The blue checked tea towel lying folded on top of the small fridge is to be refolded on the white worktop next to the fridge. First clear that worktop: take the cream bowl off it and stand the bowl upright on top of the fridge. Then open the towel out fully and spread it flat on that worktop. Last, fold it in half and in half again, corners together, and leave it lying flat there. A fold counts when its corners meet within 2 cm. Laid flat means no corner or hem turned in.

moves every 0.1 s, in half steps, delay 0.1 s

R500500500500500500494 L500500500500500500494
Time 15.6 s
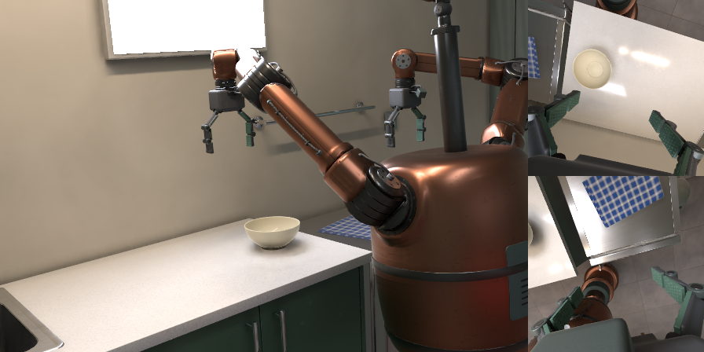C512 R611581720500600500577500563138e694534701 L470572687500600500423500436138e500523605

R499504504500506500500 L501502499499506501500
R495512514500516500488e496510510 L504506496496514502489
R490528534500538500500 L511514491493530502500
R484546556500560500492 L518522489489546503494
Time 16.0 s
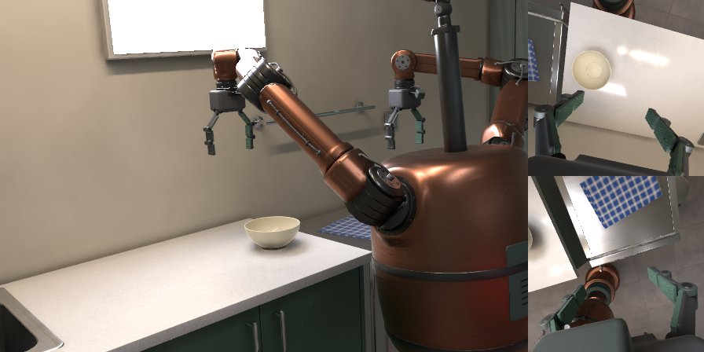C512 R610583721500600500581500559125e693535702 L471573687500600499420499440127e500523605

R479564576500584500500e474516528 L523530486483564506500
R476574589500598500491e467514530 L529536483481578509492
R476582597501606501500e460510532 L530538482479586508500e498498493
R474582600501608501493e456514533 L533540481479590508492e495496490
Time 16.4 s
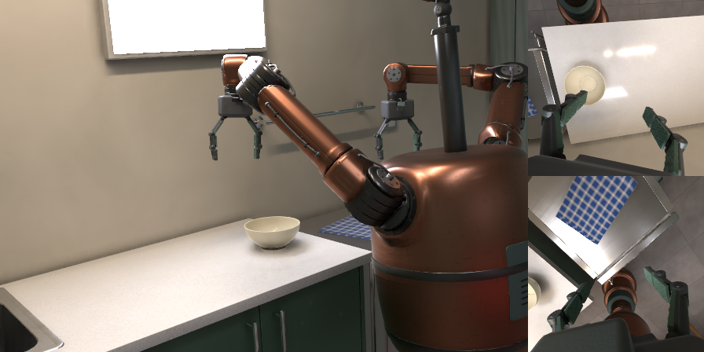C512 R606594734500600499599500513113e689537706 L475578685493599491403491476115e499524604

R474584600503610500500 L532538480479590508500e494496489
R472584599503610500497 L532540480478590510487e491500486
R474588600503610500500e444524538 L530542482479590511500e489500482
R472588599503608503500 L530544482481588512483e488498475
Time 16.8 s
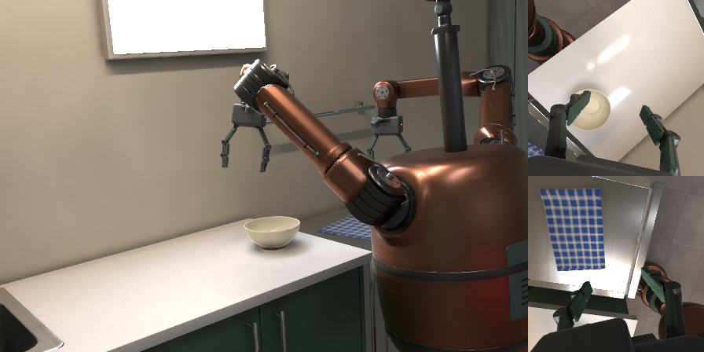C512 R602608752501600499586499450107e680539712 L480585681481597485406486531103e498523602

R473592598503606503500 L530546482487588515500e481496464
R475592596503604503496 L532550483492588517485e475496453
R473594595503604500500e434554543 L532554483498590520500e469498445
R473594595503604500497e433564544 L532556483501590520483e465502438
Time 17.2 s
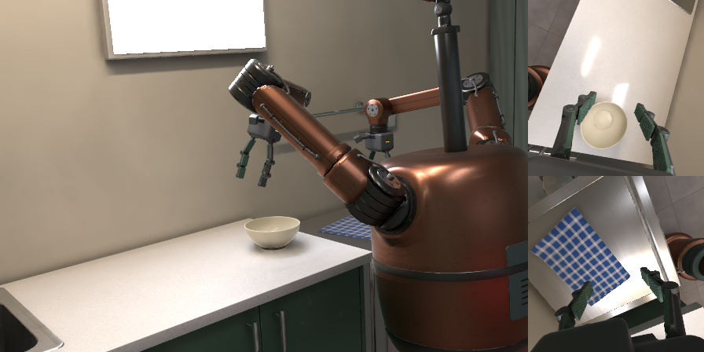C512 R597624769500600499539499408103e668544719 L486594679464593492437482576082e495523597

R473598595503604500500 L532558483504590520500e460510434
R475598596504604501500 L533560484505588521485e457518434
R474592590504600501500 L532560483505588521500e454526434
R474584585504592501500 L532560483505588521500e450534436
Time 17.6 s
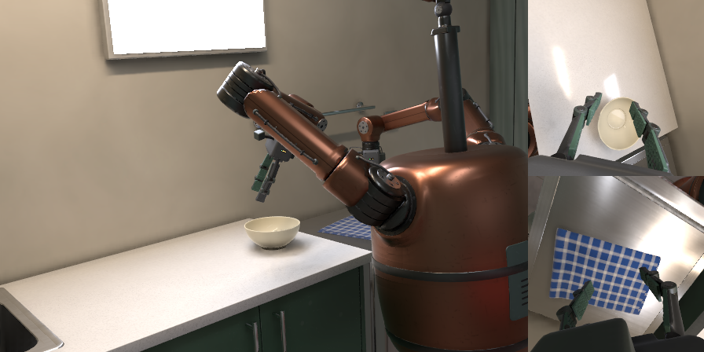C512 R592641785501600499478499403100e655555726 L491604676454587517488475596061e489524586

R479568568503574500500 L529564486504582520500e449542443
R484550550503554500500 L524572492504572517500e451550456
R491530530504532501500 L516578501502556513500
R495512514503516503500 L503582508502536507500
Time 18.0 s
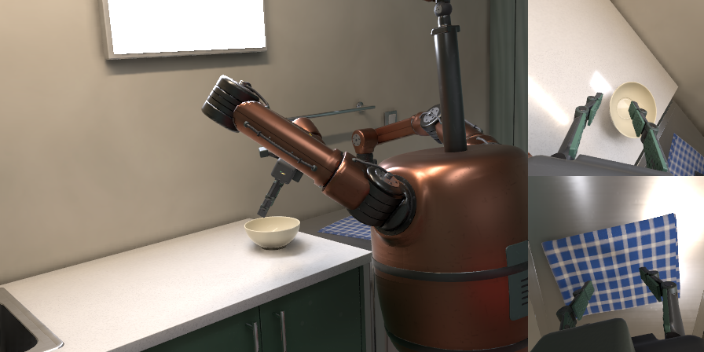C512 R589653796501600499439500421100e641568729 L496615674457581540537475590060e481531576

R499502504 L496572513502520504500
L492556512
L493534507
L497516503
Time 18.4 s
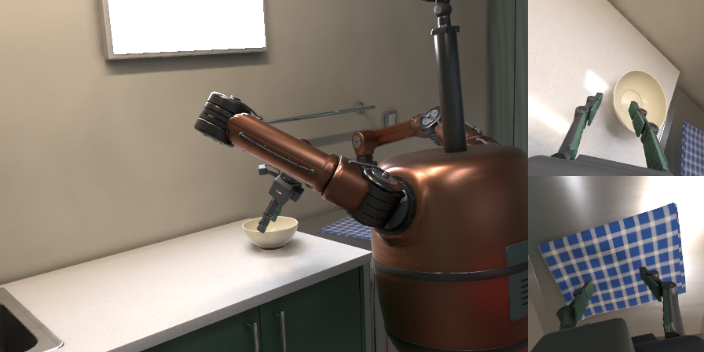C512 R589654798500600500436500424100e641570730 L495627676460580546548476584060e476539577

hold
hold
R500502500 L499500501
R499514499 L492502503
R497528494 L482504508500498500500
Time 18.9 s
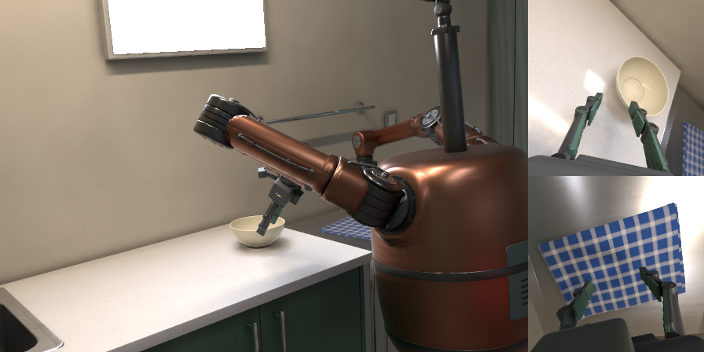C512 R588654798500600500436500423100e641570730 L495628677461580546548475584060e475541578

R497548492 L465506514499496499500
R497558492 L453510522499494499500
R498554496 L448520528499494499500
R499538499 L449530529500494500500
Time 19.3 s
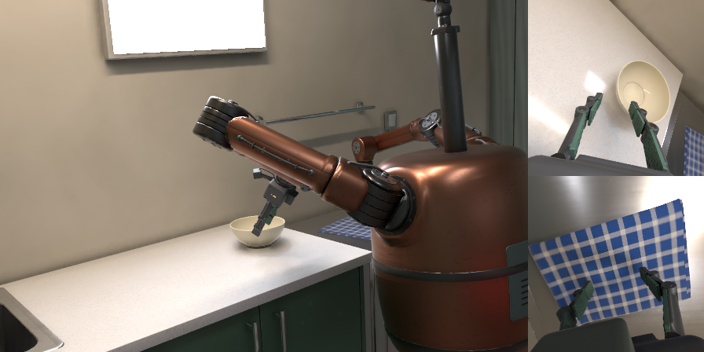C512 R588661797500600500436500423100e640573730 L490629679460580545546476585060e474542578

R500520500 L457540529e494522524
L466544526
L477540522
L484530518
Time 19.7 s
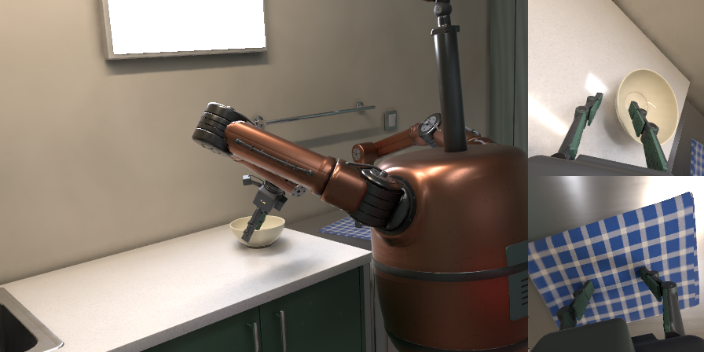C512 R588665797500600500436500423100e640575730 L482636684459580543544476586060e473546582

L491516510
hold
R501502499 L500502500
hold
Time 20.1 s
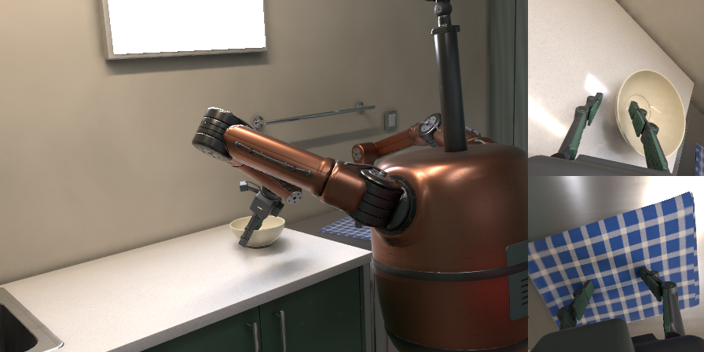C512 R588665797500600500436500423100e640575730 L480640686459580543544476586060e472548585

hold
L501498499500500500460
L501498499500500500460
L500498500500500500460
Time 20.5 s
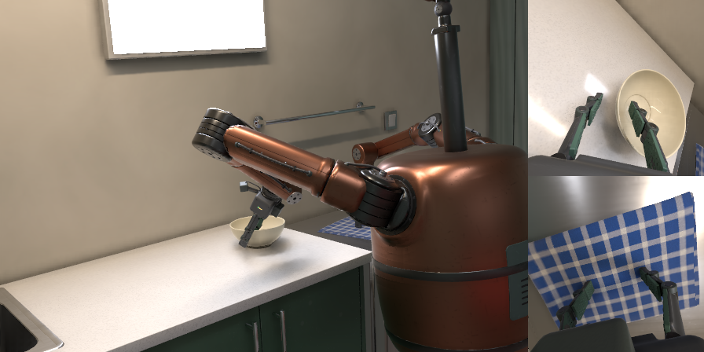C512 R588666797500600500436500423100e640575730 L480640686459580543544476586058e472548584

L500500500500500500460
L500500500500500500460
L500500500500500500462
hold
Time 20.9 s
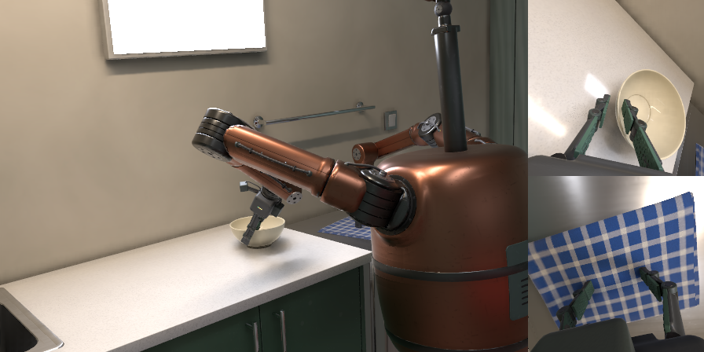C512 R588666797500600500436500423100e640575730 L480640686459580544544476586025e472548584

hold
hold
hold
hold
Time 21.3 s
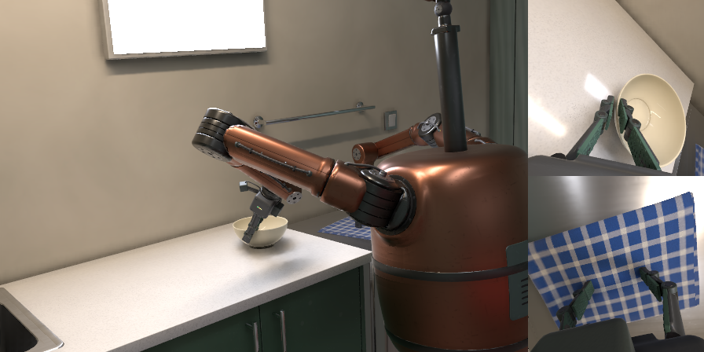C512 R588666797500600500436500423100e640575730 L480640686459580543544475587013e472548584

hold
hold
hold
hold
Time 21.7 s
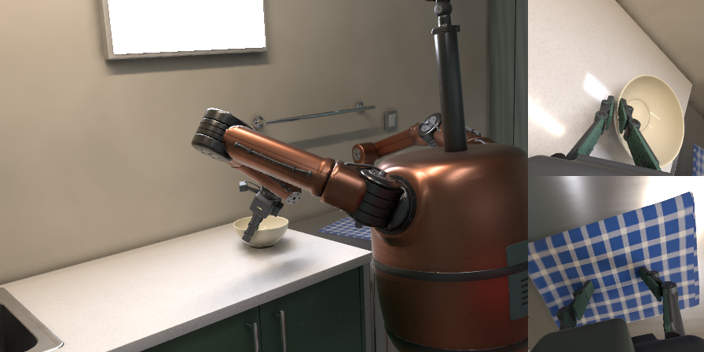C512 R588666797500600500436500423100e640575730 L480639686459580544543474586012e472549584

R501504493500494500500 L501496499
R504506484500488500500 L501486499
R507506471499478499500 L501468499
R512506460499468499500 L501450501
R513506453499460499500 L506434511
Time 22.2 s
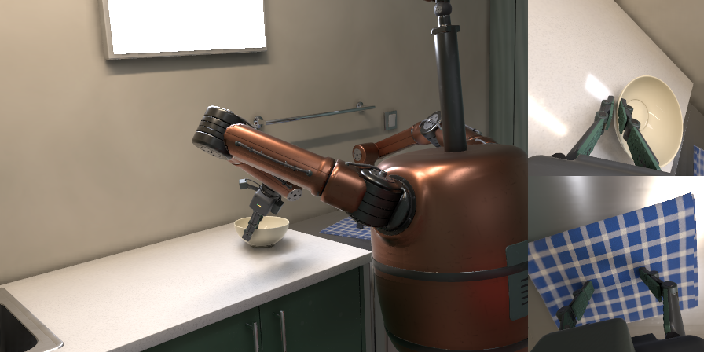C512 R588666794500600500442500418100e642574730 L480637686459581542544477587011e473547584

R516506447500458500500 L511430521503502500500
R516506447500456500500 L520440540504504498500
R516506447499456499500 L531458564503508500500e524478539
R516506450499456499500 L544474589504512498500e531490566
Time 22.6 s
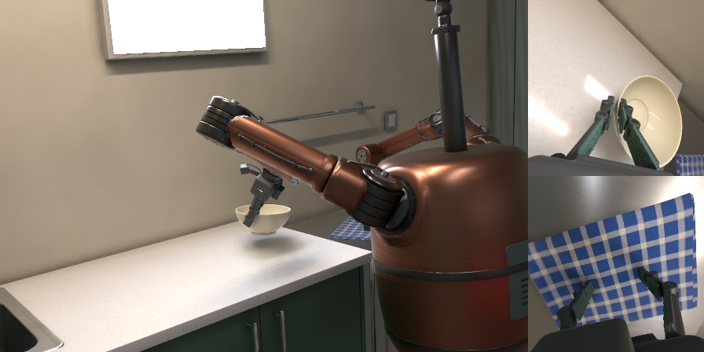C512 R590666786500600501464501407100e649568730 L482627690460581543546477586011e476542584

R515506451497460500500 L553488605503514500500e535498583
R514504458497468500500 L559494613504516498500e537510590
R510504468497476500500 L561494618506518500500e540514590
R508498480 L561496618506518500500e542518587
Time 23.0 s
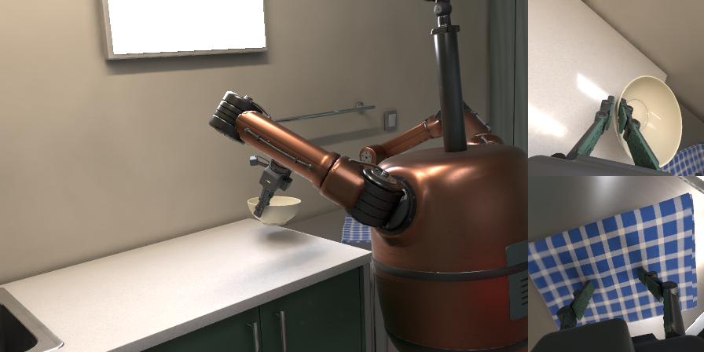C512 R593666778499600501485501401100e656565729 L491625709463581546553477582011e482540598

R505486488499494499490 L558498618504518498500e546522586
R505470494499504499500e503480494 L558496618504516498500e548528584
R506454497499514499490 L559494616504516498500e553530584
R508448494499530499490 L559494616506516500500e556534581
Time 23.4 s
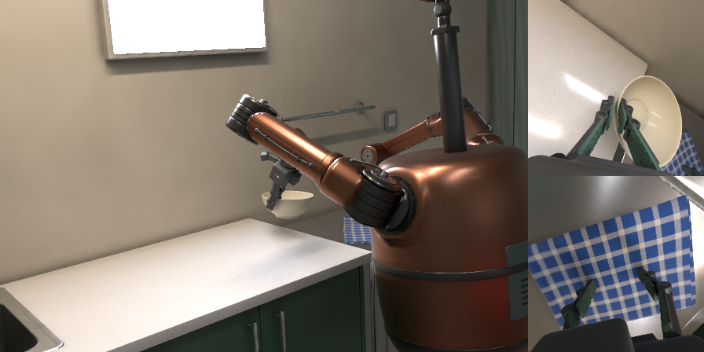C512 R594663777500600501488501401089e657563728 L501625729468581549561477576011e490544614

R512452490500548500483 L558496615506518500500e562536581
R519460488500566500500e525480490 L555506609504516498500
R521466489500578500484e531486490 L546516601504512498500
R522468488499584501500 L538532586504508498500
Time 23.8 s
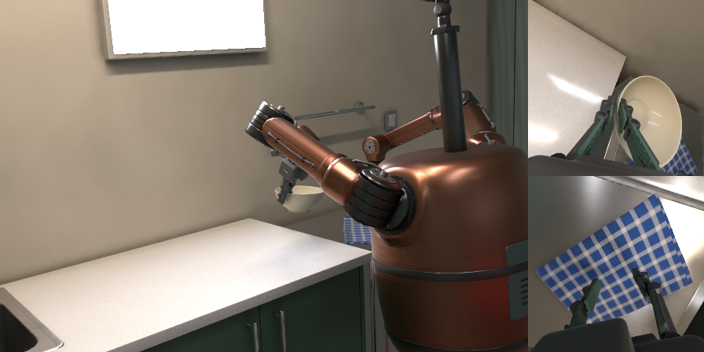C512 R596655775500600501459501409071e660558726 L510626749473581552568477570011e502550629

R522470485499584501484 L528548577
R522472485500584500500e529492492 L520560564
R522472485499586499484 L517566559504502498500
R523472486499586499500 L512564552
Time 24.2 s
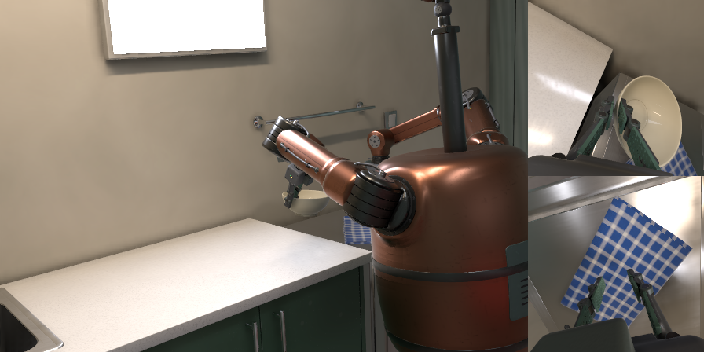C512 R600650773500600501420500440051e666556724 L515635763475581553569477568011e512561641

R523472486499586499492 L509558546
R521472486500580500500 L507542534
R518474486500572500500e528496490 L504528522
R515480489500556500500 L501514511
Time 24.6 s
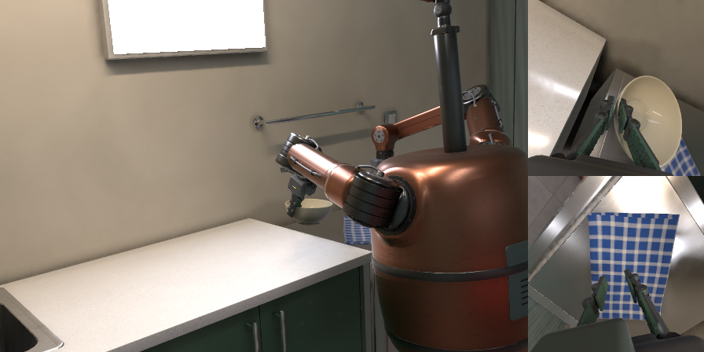C512 R603646771500600500401500486040e670554722 L517645770475581553570477568011e520573647

R510486492500538500500
R506492497500520500500
L499496499504500498500
R500498497
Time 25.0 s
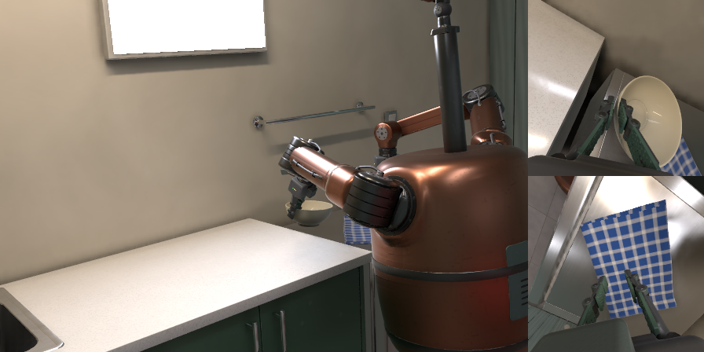C512 R605644770500600500400500509040e674553721 L517646771475581553570477568011e522576648

hold
L501496499503500497500
hold
hold
hold
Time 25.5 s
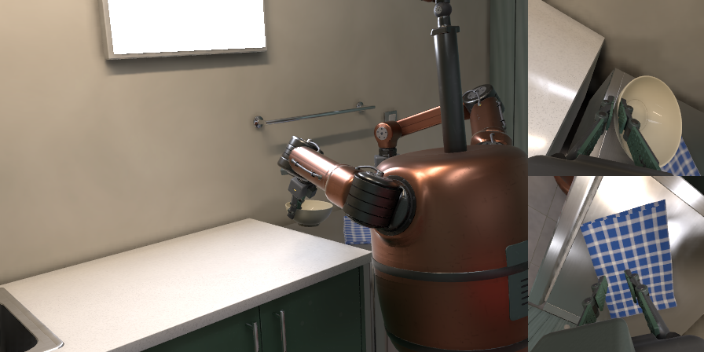C512 R605644770500600500400500509040e674553721 L517646771475580554570476567011e521576648

hold
L499494499
R500496497
hold
L500494500503500497500
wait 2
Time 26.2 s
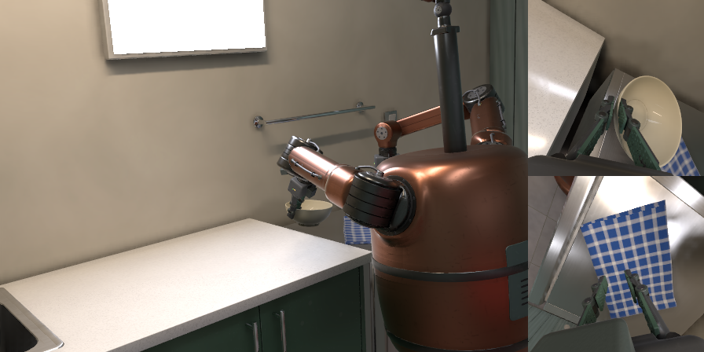C512 R605643770500600500400500509040e674553721 L517646771475580554570476567011e521576648

hold
L501500499
L501506499
L501514499
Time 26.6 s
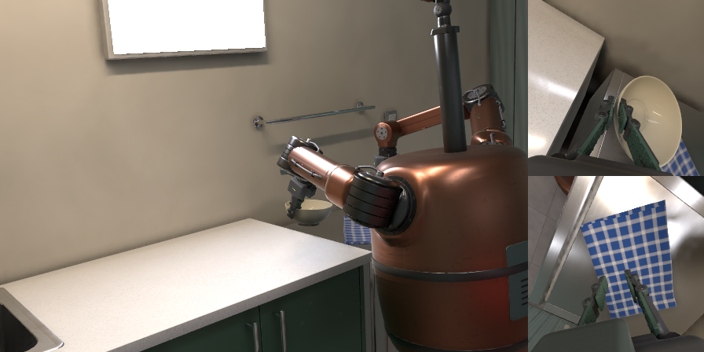C512 R605643770500600500400500509040e674553721 L517646771476580554570475568011e521576648

L499520499
L499524499
L500524497e504510504
Re497500500 L501520499e504506504
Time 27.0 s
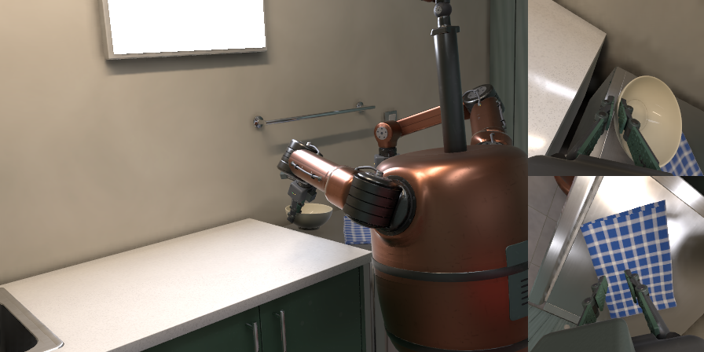C512 R605643770500600500400500509040e674553721 L517650771476580554570476567011e521578648

L501514499500500500510e506504503
L501510499500500500508
hold
hold
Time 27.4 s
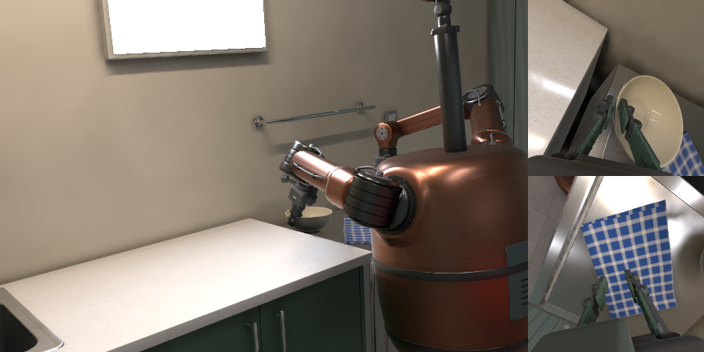C512 R605643770500600500400500509040e674553721 L517653772475580554570476568019e522579649

L500498497501500499520
L500498497
L500498497500500500527
L503494494
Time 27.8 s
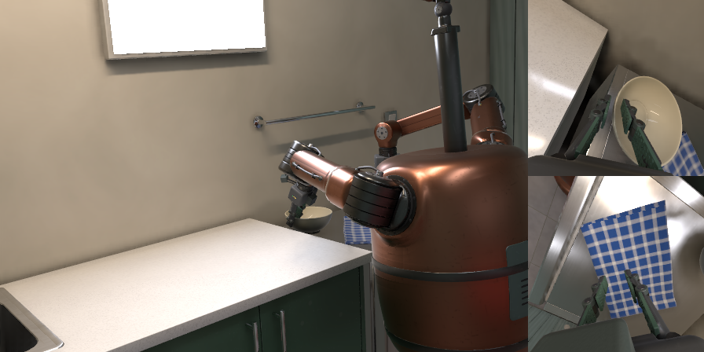C512 R605643770500600500400500509040e674553721 L517653771476580554569475568029e522579649

L504488490500500500517
L508476483
L510462474
L515448460500496500500
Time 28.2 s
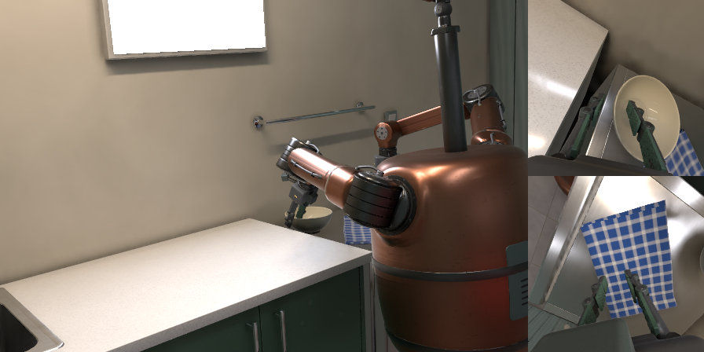C512 R605643770500600500400500509040e674553721 L518651770475580554569475568050e520577648

L516440447498490496500
L517442431498476490500
L513450417496462483497e473428467
L511460402495444476500e480430468
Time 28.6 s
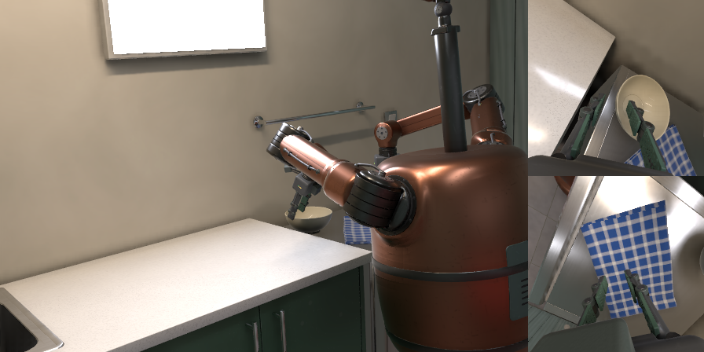C512 R605643770500600500400500509040e674553721 L521641760473581552563473573050e514566643

L508466393493432472496
L508470388492424471500
L507472385490420469500
L507472385491420468500e484452470
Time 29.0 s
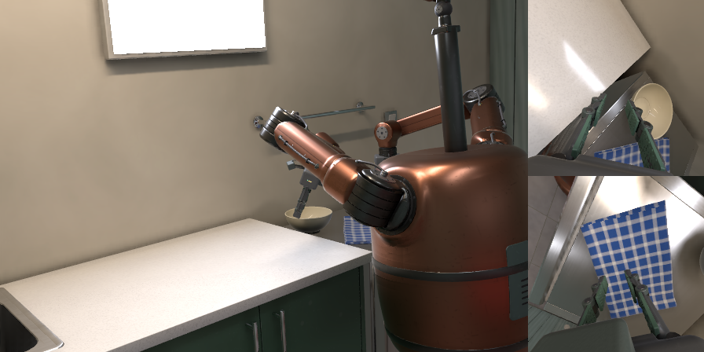C512 R605643770500600500400500509040e674553721 L523635742469587539525468591045e510554637

L507472385491420468500e483448463
L509470384491420468500
R499498499 L509470384491420468496
R490502493 L509472384491420468500
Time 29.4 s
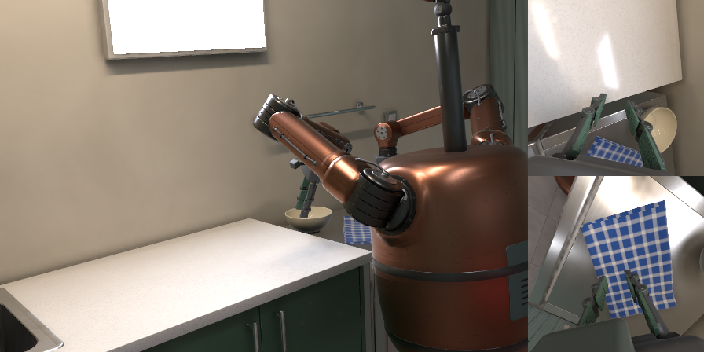C512 R605643770500600500400500509040e674553721 L524630723472594522475471592045e507546631

R478506485 L510472385491420468496
R458512472 L510472385490420466500e460464440
R439518463 L509472386490422466500e462462435
R418524450 L508472393490426469500
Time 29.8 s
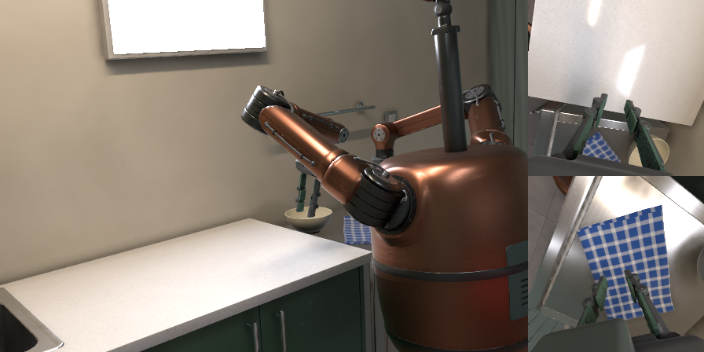C512 R601645767500600500400500509040e672553722 L526625703484598508431483571040e500539621

R405530441 L508476405492434473500
R398532437 L508482426493448478500
R399532438 L506488449495464485500
R407528442 L503492473497480492500
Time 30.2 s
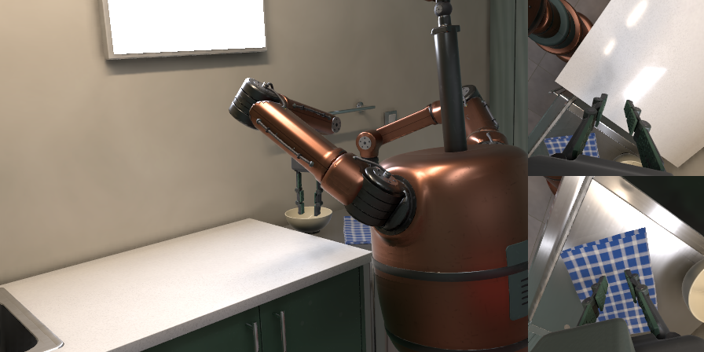C512 R585650757500600500400500509040e661553724 L528621688498600501409497541040e493534609

R417524449
R437518462e443500503
R456512474 L501500499
R477506487
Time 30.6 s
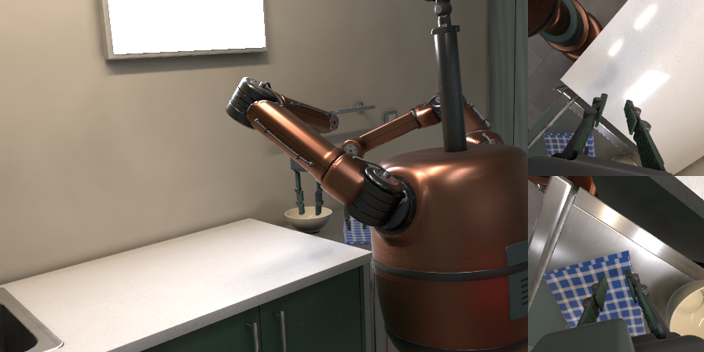C512 R571654749500600500400500509040e649554726 L528621686500600500407500536040e492533606

hold
hold
hold
hold
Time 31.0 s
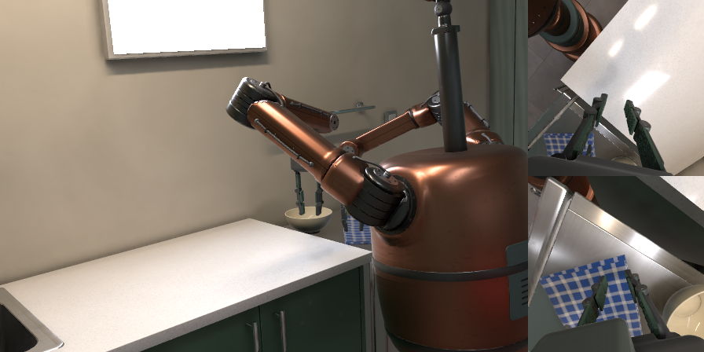C512 R569655748500600500400500509040e646554725 L528621685500600500407500536040e492533606

R500510494
R501522490499502499500
R501538484
R501546484
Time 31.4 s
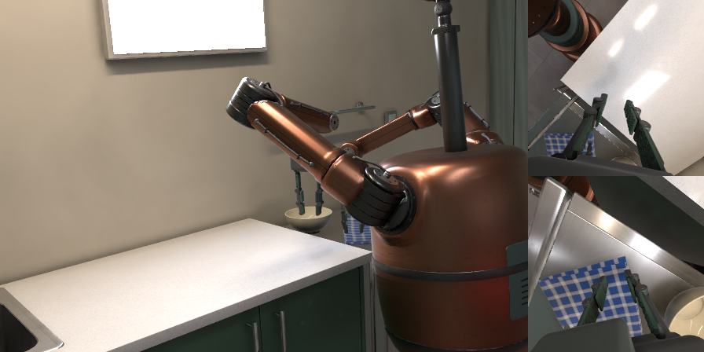C512 R569657747500600500400500509040e646555726 L528621685500600500407500536040e492533606

R501542487
R501530493
R500516497
hold
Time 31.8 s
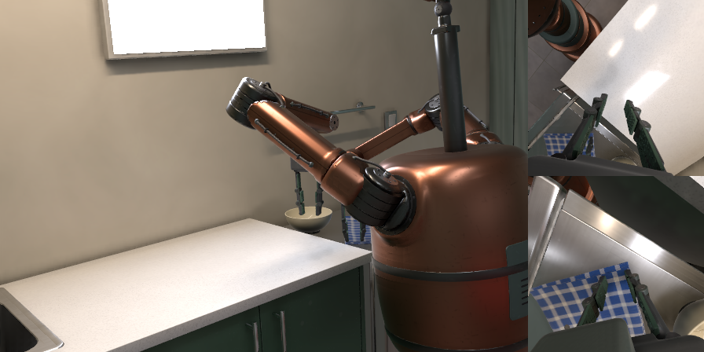C512 R569663745500600500400500510040e644558727 L528621686500600500407500536040e492533606

hold
hold
R503504497500500500490
R504504498500500500490
R506504497500500500490
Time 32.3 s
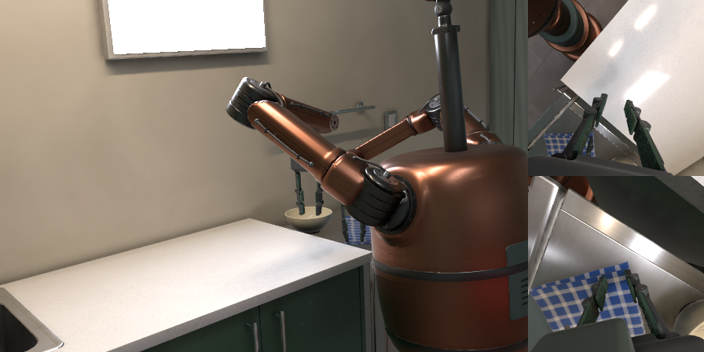C512 R569663745500600500400500510039e644558727 L528621685500600500407500536040e492533606

R506504500500500500490
R506504500500500500490
R506504500500500500490
R507504498500500500490
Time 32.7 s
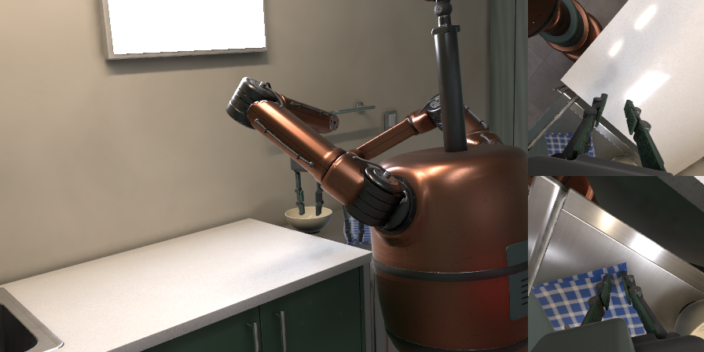C512 R570664745500600500400500509021e645558727 L528621685500600500407500536040e492533606

R507504498500500500491
R506504500499500499493
R506502500499500499494
R507494501
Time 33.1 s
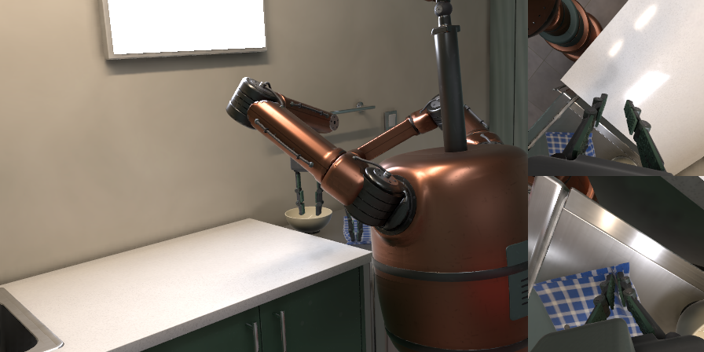C512 R571664745500600500400500509007e646558727 L528621685500600500407500536040e492533606

R507482501
R509462505
R510446507
R510448507
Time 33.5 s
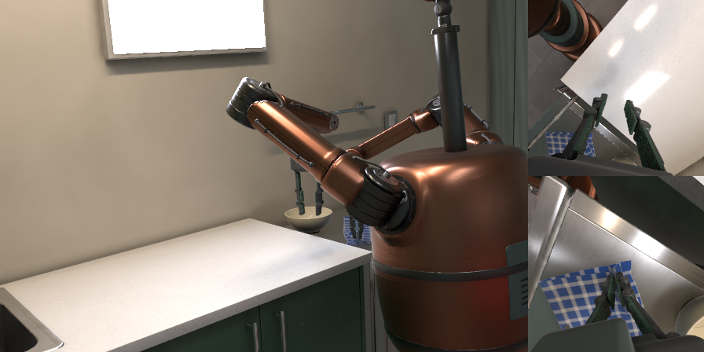C512 R572660745500600500400500509006e647557726 L528621686500600500407500536040e492533606

R507458504
R506478503
R501488501
hold
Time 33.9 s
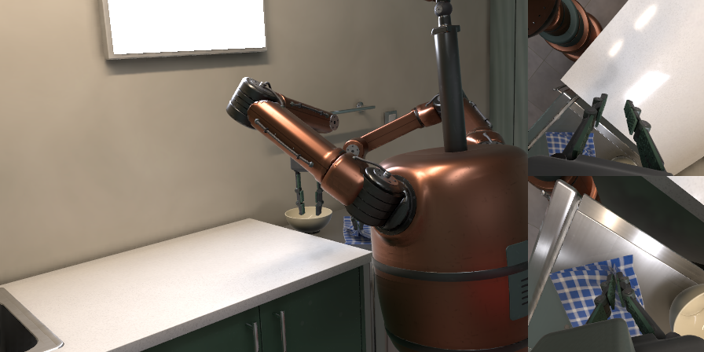C512 R573654746500600500400500509006e650554725 L528621686500600500407500536040e492533606

hold
hold
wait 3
R509496505
R520488510
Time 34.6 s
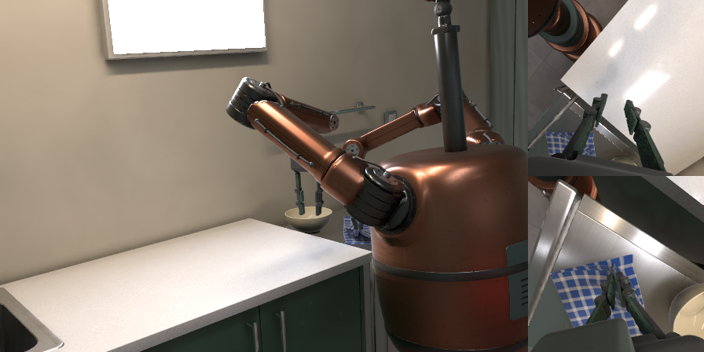C512 R573653746500600500400500509006e650553725 L528621685500600500407500536040e492533606

R541476524
R561466534e553486489
R580460546
R594460551
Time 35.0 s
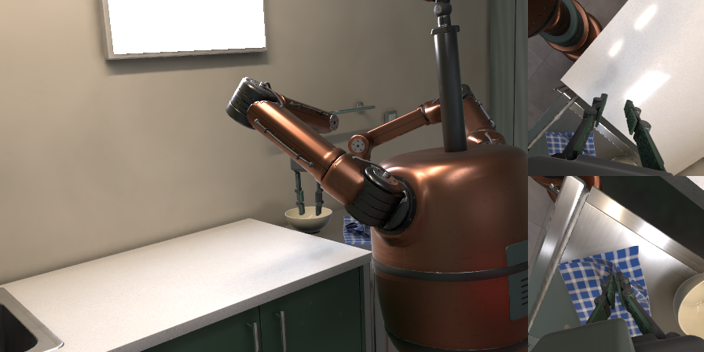C512 R581649751500600500400500509006e656552725 L528621685500600500407500536040e492533606

R599470555
R603486556
R603506556
R604522555e560514487
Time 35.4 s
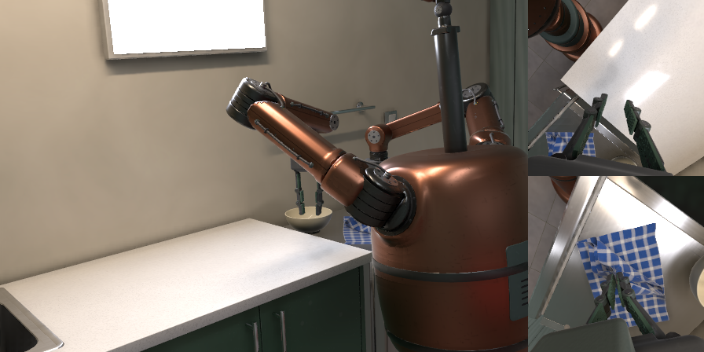C512 R597645760500600499400500509006e669552722 L528621685500600500407500536040e492533606

R599536552
R593544549
R578546542
R565544535
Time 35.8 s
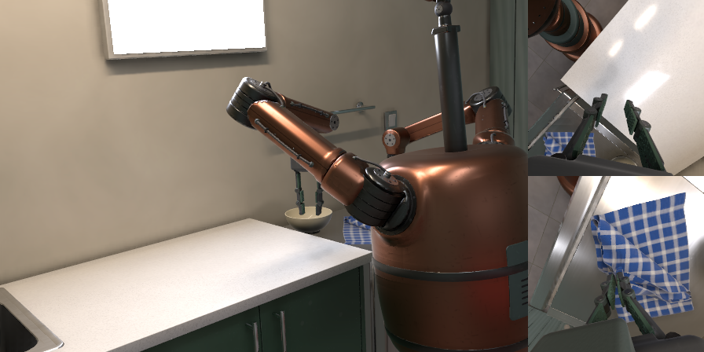C512 R614651770500600499400500509006e679556721 L528621685500600500407500536040e492533606

R546534523
R532524516
R517512508
hold
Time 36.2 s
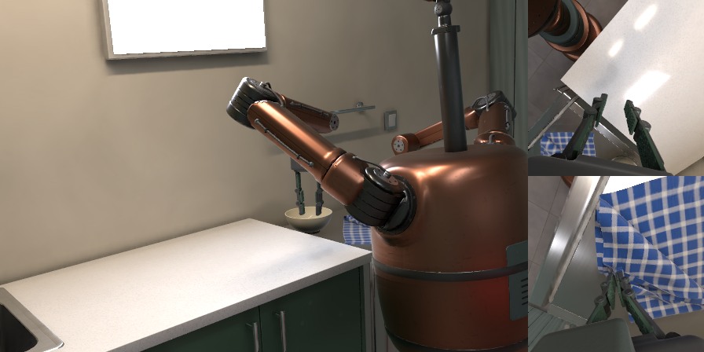C512 R622657774500600499400500509006e682559720 L528621685500600500407500536040e492533606

hold
R499498499
hold
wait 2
R500498500500500500513
